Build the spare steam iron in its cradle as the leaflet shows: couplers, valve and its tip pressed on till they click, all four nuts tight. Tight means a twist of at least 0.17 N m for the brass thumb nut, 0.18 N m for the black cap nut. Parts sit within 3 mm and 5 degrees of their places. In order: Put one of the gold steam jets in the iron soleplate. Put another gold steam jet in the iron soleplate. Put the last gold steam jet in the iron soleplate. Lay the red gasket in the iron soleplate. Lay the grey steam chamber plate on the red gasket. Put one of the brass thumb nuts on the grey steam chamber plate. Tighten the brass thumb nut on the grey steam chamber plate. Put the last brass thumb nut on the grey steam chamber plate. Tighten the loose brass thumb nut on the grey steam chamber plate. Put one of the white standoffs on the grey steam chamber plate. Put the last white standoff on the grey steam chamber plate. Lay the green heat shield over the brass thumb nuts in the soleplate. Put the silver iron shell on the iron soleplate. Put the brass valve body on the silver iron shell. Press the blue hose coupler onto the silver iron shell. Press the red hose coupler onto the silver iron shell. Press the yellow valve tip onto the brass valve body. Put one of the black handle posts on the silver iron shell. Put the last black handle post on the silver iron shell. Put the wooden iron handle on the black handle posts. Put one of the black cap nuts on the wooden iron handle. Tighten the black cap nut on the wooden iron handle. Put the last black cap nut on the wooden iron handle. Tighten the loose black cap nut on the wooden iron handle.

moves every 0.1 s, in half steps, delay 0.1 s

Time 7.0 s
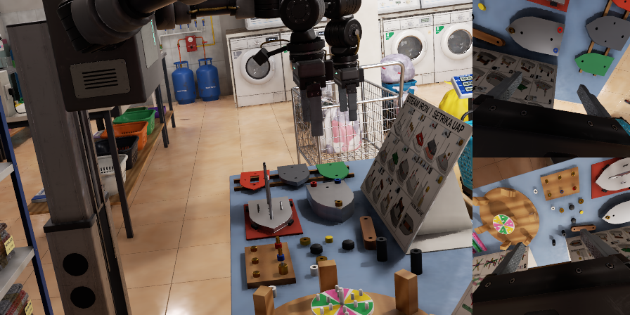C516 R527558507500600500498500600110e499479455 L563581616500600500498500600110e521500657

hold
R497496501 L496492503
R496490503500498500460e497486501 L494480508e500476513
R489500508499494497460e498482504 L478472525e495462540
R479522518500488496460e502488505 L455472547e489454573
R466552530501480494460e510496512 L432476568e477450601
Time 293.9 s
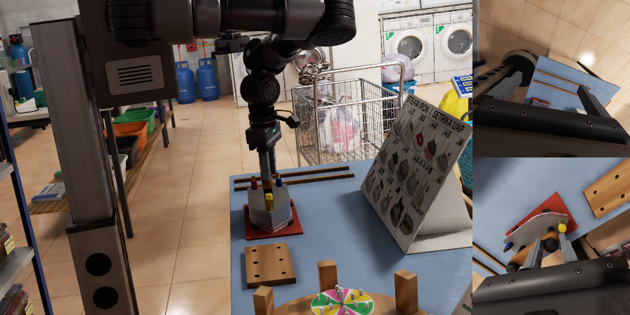C516 R506604577500600500462500407032e543510536 L490559699500600500599500517110e449476740

R492498519
R474498520
R464500517
R465500515
R473500504
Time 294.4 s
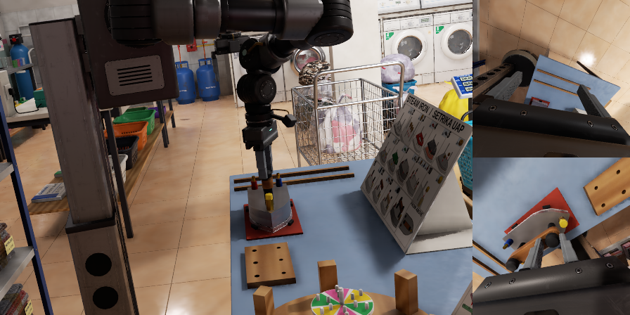C516 R503604580500600500462500407032e542510541 L490559699500600500599500517110e449476740

R485498490e502496501
R506500480
R526500480
R536502478
R535502480
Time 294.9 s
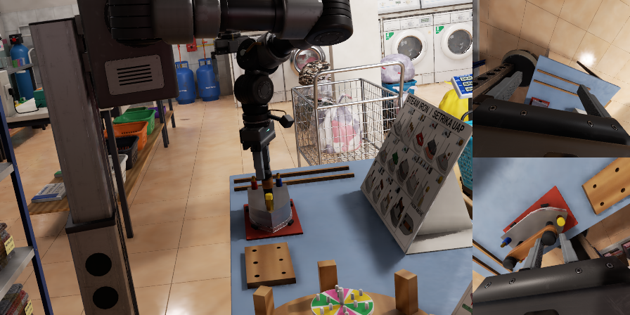C516 R503604578500600501463501407033e543510541 L490559699500600500599500517110e449476740

R526502493
R516502508
R492500519
R475498518
R464498517
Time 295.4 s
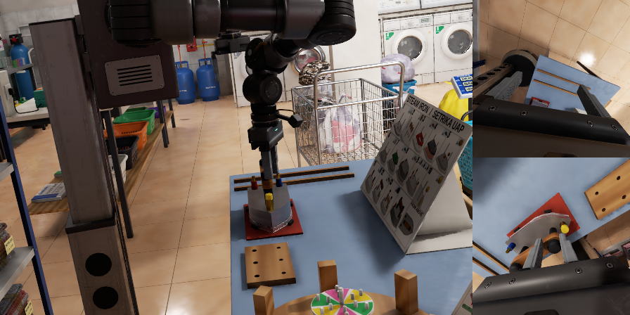C516 R506604578500600500462500407032e543509537 L490559699500600500599500517110e449476740

R464498517
R472498506
R483500489
R506500480
R525500482
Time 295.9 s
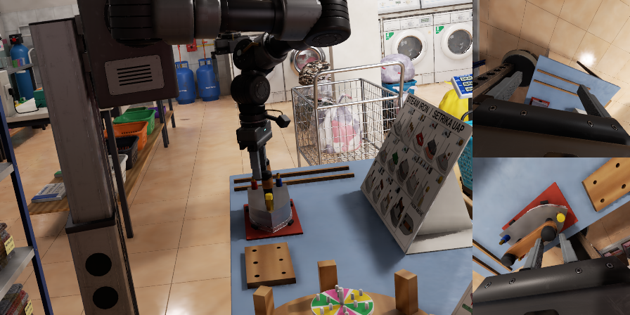C516 R500604579500600500462500407032e542510543 L490559699500600500599500517110e449476740

R537500481
R536500483
R526500493
R516502508
R495500518
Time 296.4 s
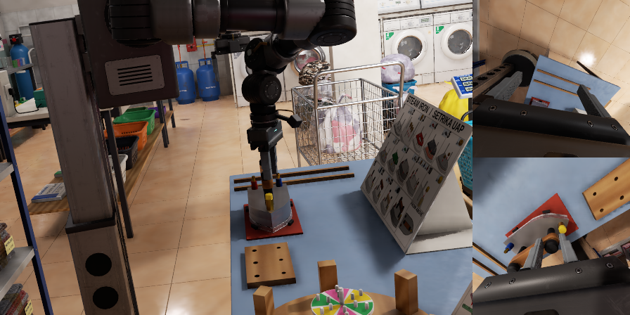C516 R507604577500600500462500407032e543509536 L490559699500600500599500517110e449476740

R476500519
R466500518
R466500518e490502540
R480498508
R497498496
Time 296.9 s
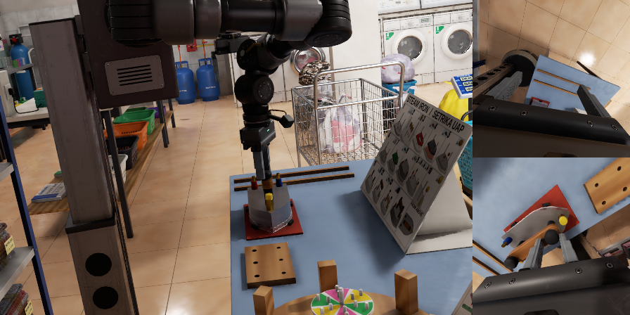C516 R501604580500600500462500407032e542510542 L490559699500600500599500517110e449476740

R512498490
R517500489
R514500491
hold
hold
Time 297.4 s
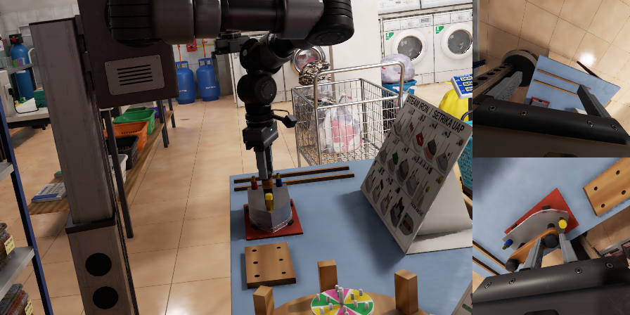C516 R504604578500600500462500407032e543509540 L490559699500600500599500517110e449476740

hold
R499500502500472500503
R498500499500444500500
R499500497500426500500
R501500498500430500500
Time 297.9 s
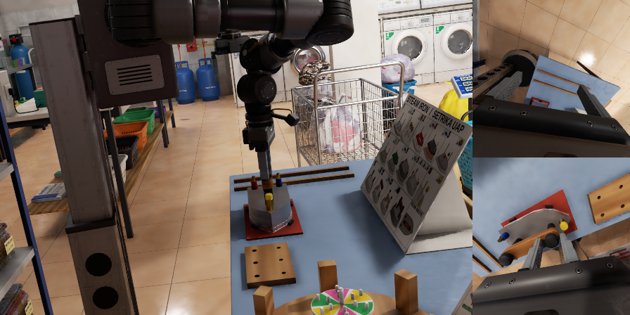C516 R504604579500600500485500401035e543509540 L490559699500600500599500517110e449476740

R500500500500454500500
R500500500500480500500
R500500500
R500500500500500500482
hold
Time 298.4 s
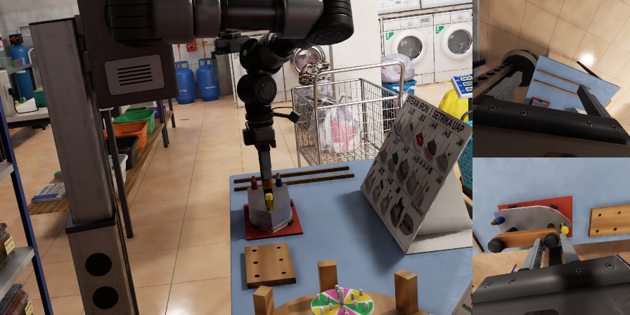C516 R504604579500600500513500401035e543509540 L490559699500600500599500517110e449476740

hold
hold
R500500500500504500500
R500500500500522500500
R500500500500544500500e500500500
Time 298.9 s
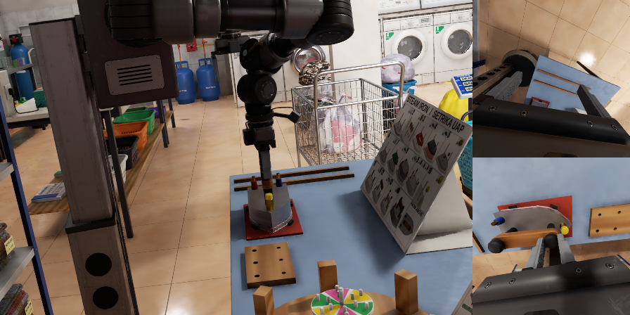C516 R504604579500600500511500401026e543509540 L490559699500600500599500517110e449476740

R500500500500558500500
R502500501500558500500
R502500501500548500500
R500500500500532500500
R500500500500524500500
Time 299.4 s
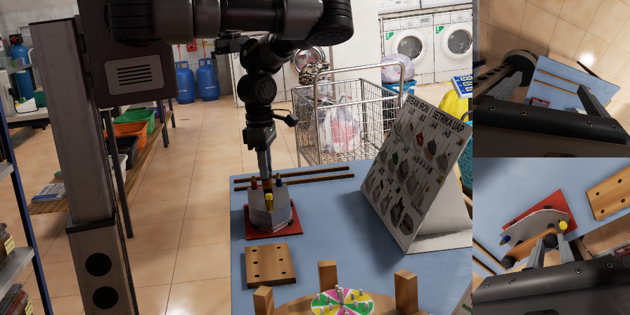C516 R504604579500600500470500405026e543510540 L490559699500600500599500517110e449475740

R500500500500496500500
hold
hold
hold
hold
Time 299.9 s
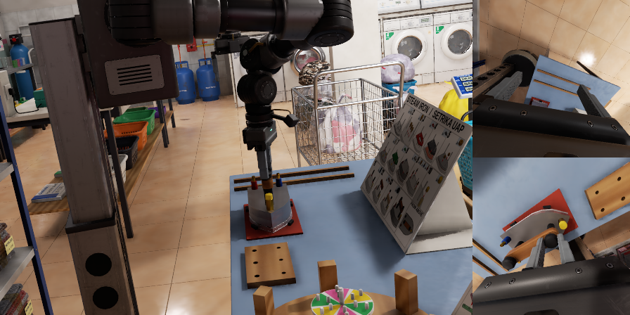C516 R504604579500600500470500405026e543510540 L490559699500600500599500517110e449475740

R500500500500498500515
R500500500500498500511
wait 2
R500496500
R500484500
R502464501e503458506
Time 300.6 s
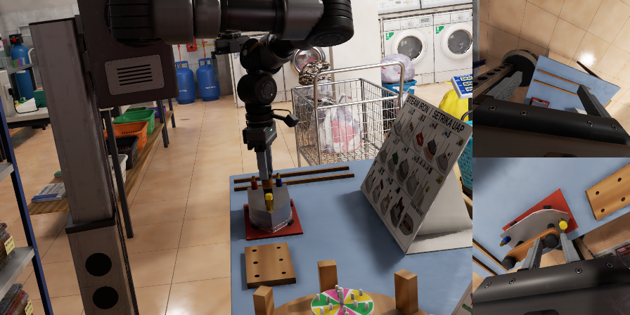C516 R504604579500600500470500404037e543510540 L490559699500600500599500517110e449476740

R500438500e503416515
R498414499e500394513 Le500496500
R498398499e495392504
R497396501e496398491
R500408500e490412488
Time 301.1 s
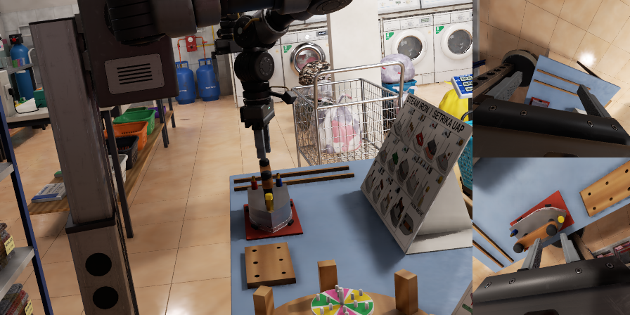C516 R504588579500600500470500405037e543491542 L490559699500600500599500517110e449475740

R501430498e491430486
R499454497
R499472497
hold
R500496500
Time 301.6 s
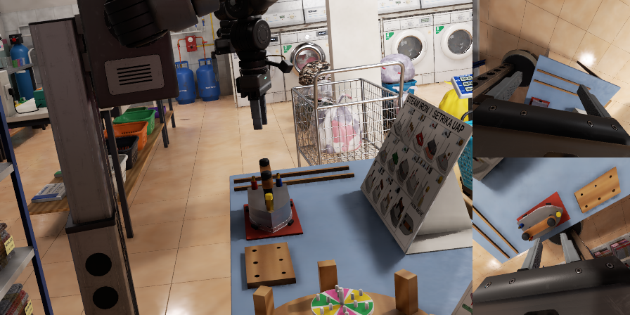C516 R504572578500600500470500404037e541475539 L490559699500600500599500517110e449475740

hold
hold
hold
hold
hold
